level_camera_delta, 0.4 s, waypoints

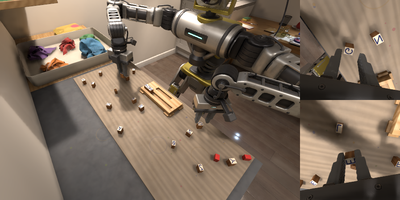R -132 417 581, 0 100 0, 87 0 -49, 19. L 216 445 312, 0 100 0, -100 0 2, 32. Base. Camera 513, 1 73 68, 100 -2 0

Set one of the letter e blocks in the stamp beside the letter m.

R539499477500555500481 L500500500500500500500 B500500500
